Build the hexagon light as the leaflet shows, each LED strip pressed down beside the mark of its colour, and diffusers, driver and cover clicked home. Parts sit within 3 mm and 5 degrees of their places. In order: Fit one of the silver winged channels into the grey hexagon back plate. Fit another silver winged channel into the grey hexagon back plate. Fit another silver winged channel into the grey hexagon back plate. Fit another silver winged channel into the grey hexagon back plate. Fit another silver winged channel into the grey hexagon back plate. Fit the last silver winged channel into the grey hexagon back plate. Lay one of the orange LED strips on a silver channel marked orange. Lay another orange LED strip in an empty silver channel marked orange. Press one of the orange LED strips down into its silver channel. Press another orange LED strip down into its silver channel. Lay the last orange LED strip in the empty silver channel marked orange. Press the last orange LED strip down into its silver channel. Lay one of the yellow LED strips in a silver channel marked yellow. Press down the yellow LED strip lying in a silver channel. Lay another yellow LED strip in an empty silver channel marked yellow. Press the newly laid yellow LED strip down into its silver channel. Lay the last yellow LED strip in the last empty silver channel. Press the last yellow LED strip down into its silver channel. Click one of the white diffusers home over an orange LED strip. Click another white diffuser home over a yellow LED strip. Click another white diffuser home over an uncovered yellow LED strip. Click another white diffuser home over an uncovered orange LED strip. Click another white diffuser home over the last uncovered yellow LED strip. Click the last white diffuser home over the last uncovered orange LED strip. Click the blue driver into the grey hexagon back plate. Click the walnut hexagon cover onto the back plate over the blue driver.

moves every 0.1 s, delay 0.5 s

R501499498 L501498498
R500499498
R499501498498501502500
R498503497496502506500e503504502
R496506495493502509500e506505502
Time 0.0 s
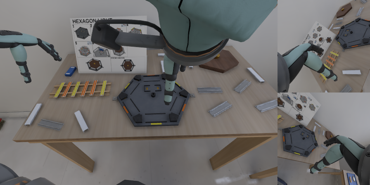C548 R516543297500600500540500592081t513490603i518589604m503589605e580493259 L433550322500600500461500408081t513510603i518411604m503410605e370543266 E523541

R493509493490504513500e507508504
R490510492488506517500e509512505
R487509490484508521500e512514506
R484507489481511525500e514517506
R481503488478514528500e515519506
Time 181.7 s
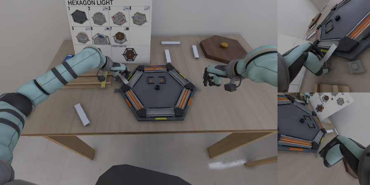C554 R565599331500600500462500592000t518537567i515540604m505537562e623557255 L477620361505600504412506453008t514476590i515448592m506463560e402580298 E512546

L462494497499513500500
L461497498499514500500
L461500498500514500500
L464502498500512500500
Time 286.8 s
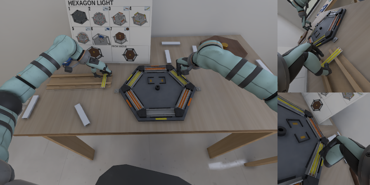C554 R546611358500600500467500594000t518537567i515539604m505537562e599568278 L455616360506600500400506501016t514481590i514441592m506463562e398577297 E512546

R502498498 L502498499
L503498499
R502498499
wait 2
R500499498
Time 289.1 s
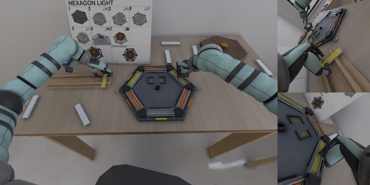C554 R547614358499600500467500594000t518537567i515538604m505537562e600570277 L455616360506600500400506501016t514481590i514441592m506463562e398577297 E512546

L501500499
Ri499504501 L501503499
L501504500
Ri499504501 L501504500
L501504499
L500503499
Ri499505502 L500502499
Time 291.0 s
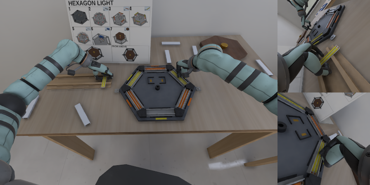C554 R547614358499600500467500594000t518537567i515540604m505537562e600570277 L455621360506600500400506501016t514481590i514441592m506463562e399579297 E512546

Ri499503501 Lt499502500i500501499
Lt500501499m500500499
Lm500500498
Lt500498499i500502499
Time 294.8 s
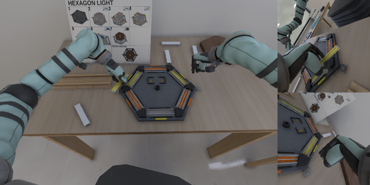C554 R559599350500600501462499592000t518537567i515540605m505537562e612562269 L480608342513599500418511556008t514476590i515448592m506463559e408577304 E512546

R515497490 L521500483502514498500
R515496489500498500500 L521500483502515498500
R514496489500498500500 L521500484501515498500
R513496490500498500500 L521501484501514498500
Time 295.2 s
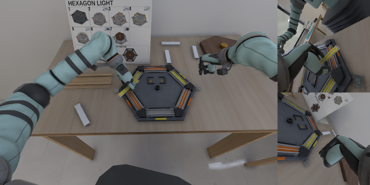C554 R565598346500600501459499591000t518537567i515540605m505537562e617561264 L489609334516599498433512574008t514476590i515448592m506463559e416579306 E512546

R513497491500498500500 L520501484501514499500
R514497491500498500500 L520502483501515499500
R513497490 L521502483502514498500
R512496490500498499500 L519502484502513498500
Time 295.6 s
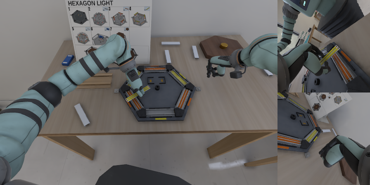C554 R572597342500600501457499590000t518537567i515540605m505537562e621559258 L499609326518598497452512587008t514476590i515448592m506463559e424580309 E512546

R511496491 L517501486501512498500
R508498492499499500500 L514501489501510498500
R507498494 L511501491501508499500
R505497496500499500500 L508501492501506499500
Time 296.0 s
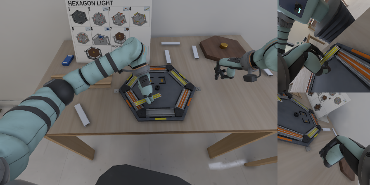C554 R578597338500600501454499589000t518537567i515540605m505537562e624558253 L509611319519598494474511596008t514476590i515448592m506463559e434580311 E512546

R504497497 L505501494501505499500
R502498497 L503501495
R501499497 L502501497500502500500
R500498498
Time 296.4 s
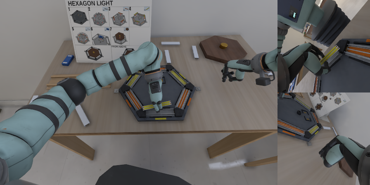C554 R583596334500600500452500588000t518537567i515540605m505537562e626556248 L517612313520598492492510599008t514476590i515448592m506463559e443580312 E512546

L499499499
hold
hold
L499499499
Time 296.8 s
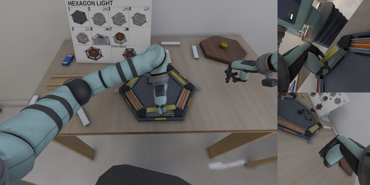C554 R586596333500600501451500587000t518537567i515540605m505537562e627556246 L520613311520598492500509600008t514476590i515448592m506463559e447581311 E512546

hold
R498498499 L498499499
R497498500 L497499499
hold
hold
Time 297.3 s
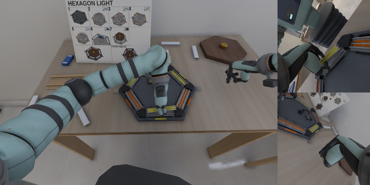C554 R586595332500600500451500587000t518537567i515540605m505537562e628556246 L520614310520598491501509600008t514476590i515448592m506463559e448581311 E512546

hold
L499500499500501499500
L499501499
L499501500499502499500
L499501500499502498500
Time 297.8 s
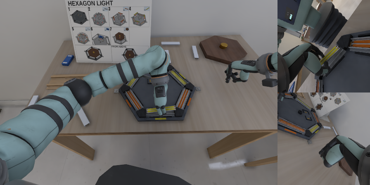C554 R586595333500600500451500587000t518537567i515540605m505537562e627556246 L520614310520598491501509600008t514476590i515448592m506463559e447581311 E512546

L499501499
L498502499
L498501499500499500500
hold
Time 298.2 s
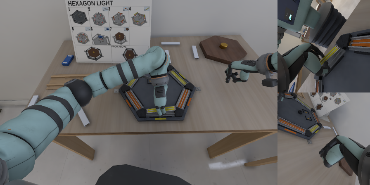C554 R586595333500600500451500587000t518537567i515540605m505537562e627556246 L520615310521597491502509600008t514476590i515448592m506463559e447581311 E512546

L499499499500499500500
L499500499
L499500499501499500500
L498500499501498499500
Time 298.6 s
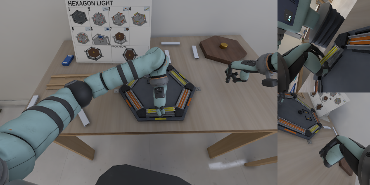C554 R586595333500600500451500587000t518537567i515540605m505537562e627556246 L520616310522597490504510599008t514476590i515448592m506463559e448582310 E512546

L498500499500498499500
hold
hold
L499499499
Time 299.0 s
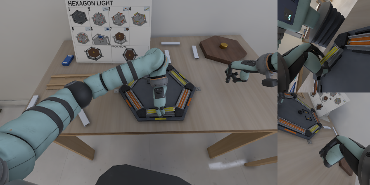C554 R586595333500600500451500587000t518537567i515540605m505537562e627556246 L520616310522597490502510599008t514476590i515448592m506463559e447583310 E512546

hold
L499500500500501499500
hold
hold
hold
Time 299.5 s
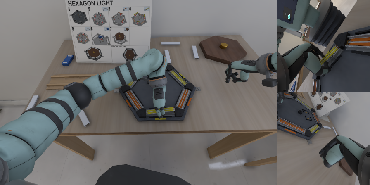C554 R586595333500600500451500587000t518537567i515540605m505537562e627556246 L520617310523597491500510600008t514476590i515448592m506463559e446584310 E512546

Li500501500
L499499498t500501500i500499500
Lt500502500
Lt500503500i500498500
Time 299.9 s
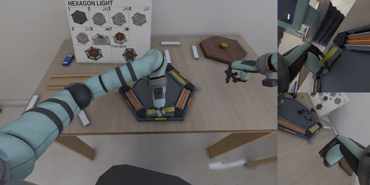C554 R586595333500600500451500587000t518537567i515540605m505537562e627556246 L520617311524597490501510600007t514476590i515448592m506463559e447584309 E512546

Lt500503501i500497500
Lt499505501i499494500
Lt499506501i499495499m500500502
hold
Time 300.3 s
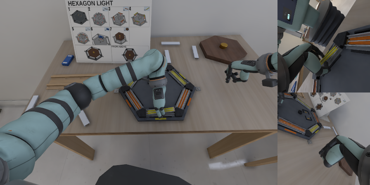C554 R586595333500600500451500587000t518537567i515540605m505537562e627556246 L520617310524597490501510600008t514476590i515447592m506463559e447584309 E512546

Lt500501500m500500502
Lt500498500
Lm500500501
hold
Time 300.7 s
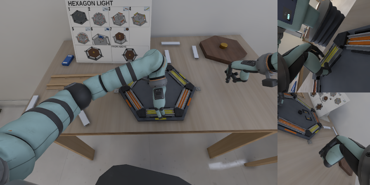C554 R586595333500600500451500587000t518537567i515540605m505537562e627556246 L520617310524597490501510600014t514480590i514443592m506463559e447584309 E512546

hold
R497499498500499500500 L498494500
R495499498 L497489499500499500500
R492498497500499500500 L494484498500497500500e495496503
R489498496500498500500 L490479499499494501500
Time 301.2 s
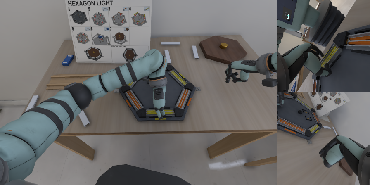C554 R586595333500600500451500587000t518537567i515540605m505537562e627556246 L520617310524597490501510600017t514481591i514441591m506463562e447584309 E512546

R486499494500497500500 L485478498499490501500
R483499494500496500500 L481480498499487501500
R482499494500496500500 L479483499498485501500
R482500494500496500500 L479487500497485501500
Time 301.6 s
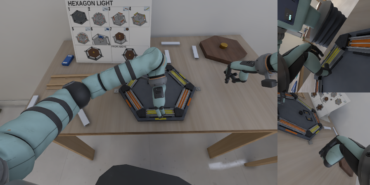C554 R584596332500600500450500587000t518537567i515540605m505537562e627556246 L519614310524597491500510600016t514481591i514441591m506463562e446583310 E512546

R482500494500496500500 L479490500497485501500
R482500494500496500500 L479491499498485501500
R481499493500496500500 L479492499498485501500
R481498493500496500500 L480493499498485502500e476503490
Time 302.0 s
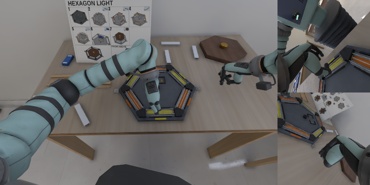C554 R578596330500600500446500584000t518537567i515540605m505537562e627556247 L512605310523597494483510598016t514481591i514441591m506463562e437581311 E512546

R482499493500496500500 L480494499498485502500
R483499493500496500500 L480495499498485501500
R483499493500496500500 L480496499498485501500
R482500493500496500500 L480497499498485501500
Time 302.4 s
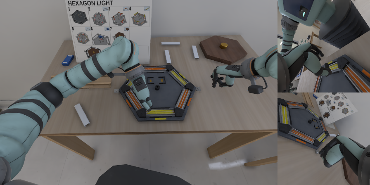C554 R571596328500600500441500581000t518537567i515540605m505537562e626558249 L503601310523597496460513591016t514481591i514441591m506463562e424581309 E512546

R482500493500496500500 L479497499498485501500
R482500494500496500500 L479496500498485501500
R482500494500496500500 L479497500498485502500
R482500493500496501500 L479498500498485502500
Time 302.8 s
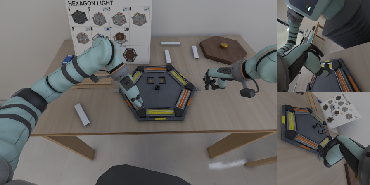C554 R563597325500600500436500577000t518537567i515540605m505537562e625558252 L495599311522598499439514578016t514481591i514441591m506463562e412582304 E512546

R483500493500497501500 L479498499498485501500
R484500493500497500500 L480498498499485501500e480498480
R484500494500496500500 L481498498499485501500
R483500494500496500500 L480499499498485501500
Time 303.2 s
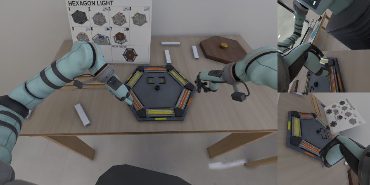C554 R555597323500600500431500573000t518537567i515540605m505537562e623560255 L485598311520598501422515561016t514481591i514441591m506463562e400581297 E512546

R482500493500496500500 L480500499498486502500
R482501493500496500500 L480499498498485502500
R483501494500496500500 L480498498498485501500
R484501494500496500500 L481498499499485501500
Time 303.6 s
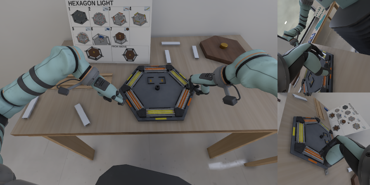C554 R548598320500600500428500569000t518537567i515540605m505537562e621561258 L476598311517598504410515540016t514481591i514441591m506463562e390579288 E512546

R484502493500496500500 L481499499499485502500e487494479
R483502493500496501500 L480499499498485502500
R483502493500496501500 L480500499498485501500
R483503493500496500500 L481500499498485501500
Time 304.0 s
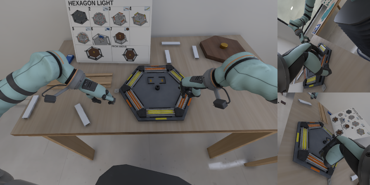C554 R540599318500600500423500564000t518537567i515540605m505537562e618563262 L467598311514599504402513517016t514481591i514441591m506463562e381575278 E512546

R484504493500497500500 L481501499498485502500
R485505494500497500500 L480502499499485502500
R485506494500496500500 L481502499499485502500
R486507495501496500500 L481502499498485502500
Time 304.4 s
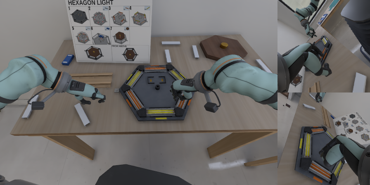C554 R532600315500600500420500559000t518537567i515540605m505537562e615565266 L458598312511599505401512494016t514481591i514441591m506463562e374572267 E512546

R488509496 L482503499499486502500
R491510496500498500500 L483505499499487501500
R494509496 L486506500499489501500
R496508497500499501500 L489506500499491502500
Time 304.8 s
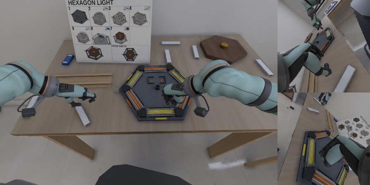C554 R525603313500600500416500555000t518537567i515540605m505537562e611567269 L449599312508600505405509470016t514481591i514441591m506463562e370569257 E512546

R498507498 L492507499499493501500e502506492
R500505498 L494508499500495501500
R500503498 L496507499500497501500
R500502499 L499505498
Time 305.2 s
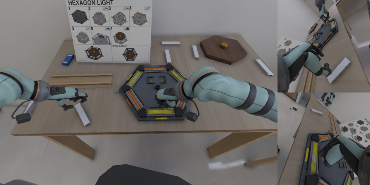C554 R520607312500600500414500551000t518537567i515540605m505537562e607571272 L440601312506600504413507451016t514481591i514441591m506463562e368568248 E512546

L500503499500499500500
R501500499
hold
L501498498
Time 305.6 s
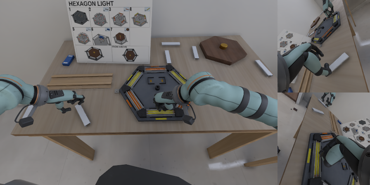C554 R519611312499600500414499551000t518537567i515540605m505537562e606574271 L437606313504600503418505443016t514481591i514441591m506463562e369571243 E512546

R501498499
hold
hold
hold
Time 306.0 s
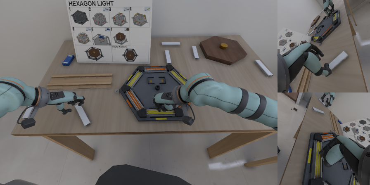C554 R518612312499600500414499551000t518537567i515540605m505537562e606575271 L436608313504600503419505442016t514481591i514441591m506463562e369572242 E512546

R502499499 L501498499
R503499499 L502498499
hold
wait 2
R501499499
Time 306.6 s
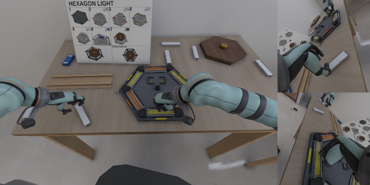C554 R519612312499600500414499551000t518537567i515540605m505537562e606575271 L436608313504600503419505442016t514481591i514441591m506463562e369572242 E512546

R503500499
R503502499
R502503499
R501503499
hold
R501500499
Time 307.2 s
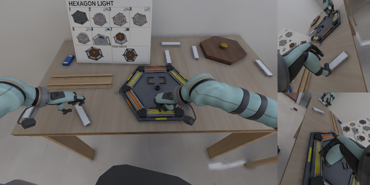C554 R519612312499600500414499551000t518537567i515540605m505537562e606575270 L437607313504600503419505442016t514481591i514441591m506463562e369572243 E512546

R500501499
R500501499
hold
R501501499i499501500
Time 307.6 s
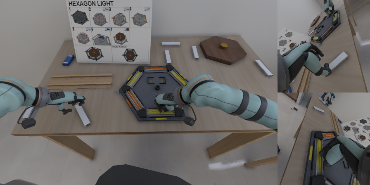C554 R520614312499600500414499551000t518537567i515540605m505537562e606576270 L437607313504600503419505442016t514481591i514441591m506463562e369572243 E512546

R501502499
hold
Ri499501500
hold
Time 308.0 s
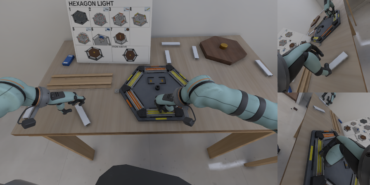C554 R520614312499600500414499551000t518537567i515539604m505537562e606576270 L437608313504600503419505442016t514481591i514441591m506463562e369572243 E512546

hold
Ri499504501 Lt500500501i500498502m499500501
Lt501505507i500493509m499499508
Lt501512512i500482513m498488529
Ri499502501 Lt501524512i502475510m498469540
Lt499522507i503480504m499452533
Ri499504501 Lt499517501i504491500m500457515
Ri499505501 Lt498508499
